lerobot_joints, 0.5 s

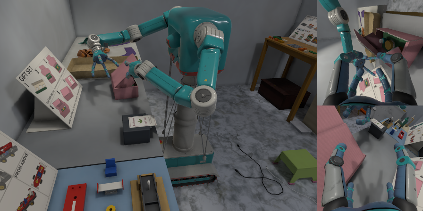R joints 68 14 -44 45 112 -80 28, 523 41 912, -32 79 -52, 94 18 -29, 126, tips 0 -72 123, 73 0 123, 0 73 123, -73 0 123. L joints 18 58 -28 129 95 -36 6, 378 127 949, 26 -91 -32, -71 4 -70, 46, tips 0 30 123, 30 0 123, 0 -30 123, -30 0 123. Torso joints 418. Base. Camera 408 1147 1365, -15 -83 -54, -99 16 3
{"right_j1.pos": 68.2, "right_j2.pos": 14.2, "right_j3.pos": -44.3, "right_j4.pos": 44.6, "right_j5.pos": 111.8, "right_j6.pos": -79.8, "right_j7.pos": 27.7, "right_grip.pos": 100, "right_thumb_x.pos": 0.0, "right_thumb_y.pos": -72.5, "right_thumb_z.pos": 122.9, "right_index_x.pos": 72.9, "right_index_y.pos": 0.0, "right_index_z.pos": 122.9, "right_middle_x.pos": 0.0, "right_middle_y.pos": 73.0, "right_middle_z.pos": 122.9, "right_ring_x.pos": -72.9, "right_ring_y.pos": 0.0, "right_ring_z.pos": 123.1, "left_j1.pos": 18.0, "left_j2.pos": 58.0, "left_j3.pos": -27.9, "left_j4.pos": 128.6, "left_j5.pos": 95.2, "left_j6.pos": -36.1, "left_j7.pos": 5.9, "left_grip.pos": 37, "left_thumb_x.pos": 0.0, "left_thumb_y.pos": 29.6, "left_thumb_z.pos": 123.2, "left_index_x.pos": 29.8, "left_index_y.pos": 0.0, "left_index_z.pos": 123.1, "left_middle_x.pos": 0.0, "left_middle_y.pos": -29.9, "left_middle_z.pos": 123.1, "left_ring_x.pos": -30.0, "left_ring_y.pos": 0.0, "left_ring_z.pos": 123.2, "t1.pos": 418.3, "forward.pos": 0.0, "left.pos": 0.0, "turn_left.pos": 0.0}

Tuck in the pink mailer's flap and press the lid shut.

{"right_j1.pos": 68.0, "right_j2.pos": 10.8, "right_j3.pos": -44.5, "right_j4.pos": 39.1, "right_j5.pos": 110.8, "right_j6.pos": -78.6, "right_j7.pos": 23.7, "right_grip.pos": 100, "right_thumb_x.pos": 0.0, "right_thumb_y.pos": -73.2, "right_thumb_z.pos": 123.6, "right_index_x.pos": 72.8, "right_index_y.pos": 0.0, "right_index_z.pos": 123.0, "right_middle_x.pos": 0.0, "right_middle_y.pos": 72.9, "right_middle_z.pos": 122.9, "right_ring_x.pos": -72.9, "right_ring_y.pos": 0.0, "right_ring_z.pos": 123.1, "left_j1.pos": 18.0, "left_j2.pos": 58.0, "left_j3.pos": -27.9, "left_j4.pos": 128.6, "left_j5.pos": 95.3, "left_j6.pos": -36.2, "left_j7.pos": 5.7, "left_grip.pos": 37, "left_thumb_x.pos": 0.0, "left_thumb_y.pos": 30.3, "left_thumb_z.pos": 123.1, "left_index_x.pos": 30.1, "left_index_y.pos": 0.0, "left_index_z.pos": 122.7, "left_middle_x.pos": 0.0, "left_middle_y.pos": -30.1, "left_middle_z.pos": 122.7, "left_ring_x.pos": -30.3, "left_ring_y.pos": 0.0, "left_ring_z.pos": 122.8, "t1.pos": 418.3, "forward.pos": 0.0, "left.pos": 0.0, "turn_left.pos": 0.0}
